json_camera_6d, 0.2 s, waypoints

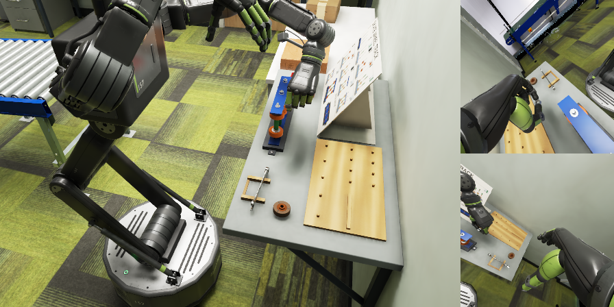R 14 -234 739, 3 74 67, 96 16 -22, 96, tips 15 -12 123, 21 106 124, 4 106 125, -13 107 122, -28 104 102. L 183 -132 1070, -6 76 65, 42 -57 70, 2, tips 18 -34 106, 19 -58 108, 7 -45 63, -10 -43 56, -22 -42 50. Base. Camera 1599, -3 -75 -67
{"right": {"position": [0.014, -0.234, 0.739], "rotation": [0.274, -0.649, 0.710, 0.961, 0.162, -0.222], "gripper": 0.096, "thumb": [0.015, -0.012, 0.123], "index": [0.021, 0.106, 0.124], "middle": [0.004, 0.106, 0.125], "ring": [-0.013, 0.107, 0.122], "little": [-0.028, 0.104, 0.102]}, "left": {"position": [0.183, -0.132, 1.070], "rotation": [-0.906, -0.314, 0.284, 0.419, -0.572, 0.705], "gripper": 0.002, "thumb": [0.018, -0.034, 0.106], "index": [0.019, -0.058, 0.108], "middle": [0.007, -0.045, 0.063], "ring": [-0.010, -0.043, 0.056], "little": [-0.022, -0.042, 0.050]}, "base": [0.000, 0.000, 0.000]}

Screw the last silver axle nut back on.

{"right": {"position": [0.014, -0.234, 0.739], "rotation": [0.274, -0.648, 0.711, 0.961, 0.161, -0.223], "gripper": 0.096, "thumb": [0.015, -0.012, 0.123], "index": [0.021, 0.106, 0.124], "middle": [0.004, 0.106, 0.125], "ring": [-0.013, 0.107, 0.122], "little": [-0.028, 0.104, 0.102]}, "left": {"position": [0.178, -0.141, 1.078], "rotation": [-0.992, -0.112, 0.062, 0.119, -0.621, 0.774], "gripper": 0.000, "thumb": [0.018, -0.039, 0.103], "index": [0.019, -0.053, 0.105], "middle": [0.007, -0.044, 0.063], "ring": [-0.010, -0.044, 0.056], "little": [-0.022, -0.042, 0.050]}, "base": [0.000, 0.000, -0.001]}
